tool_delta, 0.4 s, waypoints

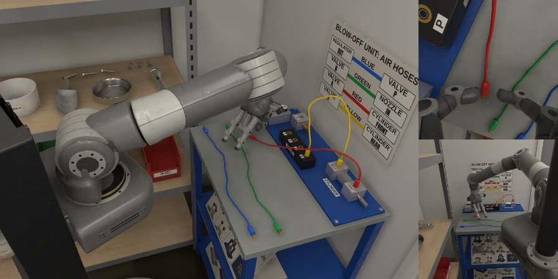R 173 831 1041, -4 100 -3, -71 -5 -70, 26, tips 0 -26 158, 30 125 157, 0 23 160, -30 124 157. Base. Camera 870, 1 64 77, 100 -1 0

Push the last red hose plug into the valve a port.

R498499506499500501499t500500500m500500500r500500500
